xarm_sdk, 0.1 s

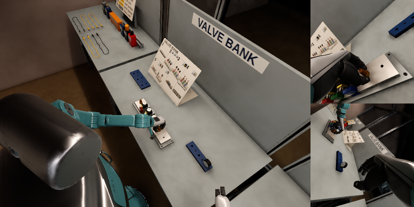R 481 -260 172, 50 18 -85, 45 78 44, 30, tips 15 24 125, 24 69 125, 6 69 125. L 459 210 48, 3 1 -100, -98 -21 -3, 19, tips 15 -29 125, 23 -64 125, 7 -64 125. Base. Camera 182 -229 977, 30 53 -79, 87 -49 0
right.set_servo_cartesian([480.6, -259.9, 172.4, 152.7, 17.9, 141.1])
right.set_gripper_position(264)
right.move_thumb(15.1, 24.2, 124.8)
right.move_index(23.8, 69.1, 125.4)
right.move_middle(6.4, 69.1, 125.3)
left.set_servo_cartesian([459.1, 209.8, 47.9, -178.1, 0.1, -77.7])
left.set_gripper_position(172)
left.move_thumb(15.0, -29.2, 124.7)
left.move_index(23.4, -63.6, 125.5)
left.move_middle(6.5, -63.7, 125.2)
base.move(0.0, 0.0, 0.0)

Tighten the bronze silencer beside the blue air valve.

right.set_servo_cartesian([480.7, -259.9, 172.2, 152.7, 17.9, 141.1])
right.set_gripper_position(266)
right.move_thumb(14.7, 24.0, 124.4)
right.move_index(23.5, 69.4, 125.6)
left.set_servo_cartesian([459.9, 209.3, 47.9, -178.1, 0.1, -78.7])
left.set_gripper_position(141)
left.move_thumb(14.9, -27.5, 124.6)
left.move_index(23.4, -58.6, 125.5)
left.move_middle(6.5, -58.7, 125.2)
